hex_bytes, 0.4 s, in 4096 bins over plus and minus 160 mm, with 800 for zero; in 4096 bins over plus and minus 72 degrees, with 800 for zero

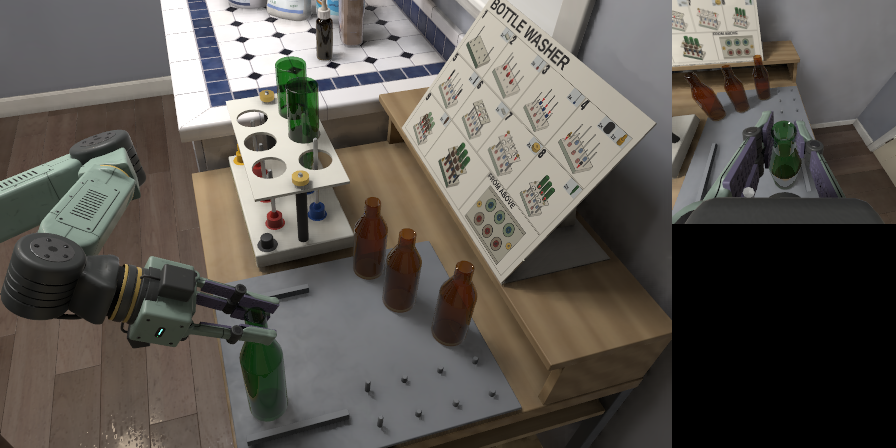R -92 567 402, 86 50 12, 14 1 -99, 26. Base. Camera 1582, 0 70 71, 100 -1 0

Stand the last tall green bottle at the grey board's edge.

80C7FF7F18008008006A0800800800
